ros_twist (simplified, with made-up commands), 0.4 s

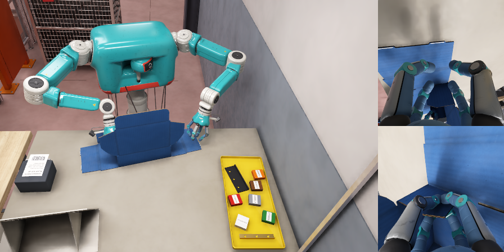R 499 -198 39, 58 1 -82, -56 73 -38, 0, tips 0 -6 123, 7 0 122, 0 8 123, -7 0 122. L 527 177 60, 24 -34 -91, 74 67 -6, 40, tips 0 26 123, 21 0 121, 0 -27 123, -27 0 123. Base. Camera 1394 -240 1061, -66 29 -70, 34 94 7

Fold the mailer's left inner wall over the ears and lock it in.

right_twist: {linear: {x: 0.000, y: 0.000, z: 0.000}, angular: {x: 0.00, y: 0.00, z: 0.00}}
right_gripper: {position: 0.000}
right_thumb: {thumb_x: 0.000, thumb_y: 0.000, thumb_z: 0.000}
right_index: {index_x: 0.000, index_y: 0.000, index_z: 0.000}
right_middle: {middle_x: 0.000, middle_y: 0.000, middle_z: 0.000}
right_ring: {ring_x: 0.000, ring_y: 0.000, ring_z: 0.000}
left_twist: {linear: {x: 0.003, y: 0.033, z: -0.072}, angular: {x: 0.20, y: -0.01, z: 0.00}}
left_gripper: {position: 0.040}
left_thumb: {thumb_x: 0.000, thumb_y: 0.000, thumb_z: 0.000}
left_index: {index_x: 0.036, index_y: 0.000, index_z: 0.013}
left_middle: {middle_x: 0.000, middle_y: 0.000, middle_z: 0.000}
left_ring: {ring_x: 0.000, ring_y: 0.000, ring_z: 0.000}
cmd_vel: {linear: {x: 0.000, y: 0.000}, angular: {z: 0.000}}
